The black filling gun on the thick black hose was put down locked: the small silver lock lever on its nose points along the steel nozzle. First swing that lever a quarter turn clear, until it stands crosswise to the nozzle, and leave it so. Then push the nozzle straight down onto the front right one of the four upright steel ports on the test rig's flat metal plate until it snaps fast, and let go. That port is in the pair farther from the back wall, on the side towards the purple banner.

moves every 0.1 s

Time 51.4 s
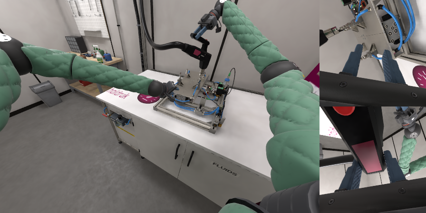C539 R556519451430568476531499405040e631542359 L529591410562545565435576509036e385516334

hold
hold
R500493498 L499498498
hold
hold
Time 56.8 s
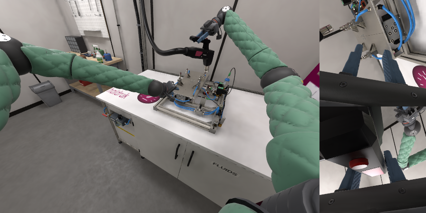C539 R560524453424559474531499405040e634548358 L529591410562545565435576509036e385516334

hold
hold
R499494498 L505495503503501502526e509508507
R497494497 L511491508506502504500e512514510
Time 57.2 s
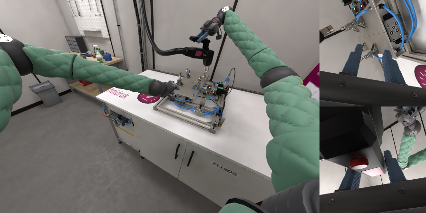C539 R560524453424559474531499405040e634548358 L530590411562544565435575511036e386517334

R496494496 L518487513509504506500e517519513
R494495494 L522485517512504507500e522522515
R492494493 L524482520514504508500e524522515
R490494492 L526481521515505509500e528523516
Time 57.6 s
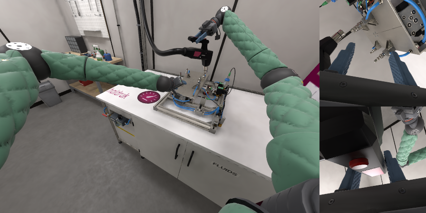C539 R557524451424559474531499405040e634548357 L541584420561539569428563528062e392523339

R490493492 L526480522515505509500e531511514
R489493491 L526481521515504509500e533508513
R490494491 L527480521515504509500e534511513
R491494492 L526482520514505508500e531516512
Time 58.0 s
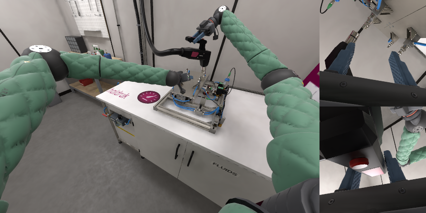C539 R553524449424559475531499405040e635549357 L551578429561534572423547543062e403526343

R491494494 L526480520514505508500e531514511
R492494494 L527481521515505509500e533517511
R495494495 L527481521515504509500e534521511
R497494496 L528483522514504508500e536525511
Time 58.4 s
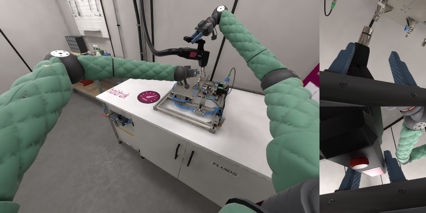C539 R549524447424559474531499405040e634550357 L565570440562525574422523558062e415530347

L529485524512504507500e540522510
L528489526510503506500e542525509
L527496526507502504500e544527508
L523502524504501501500e541529506
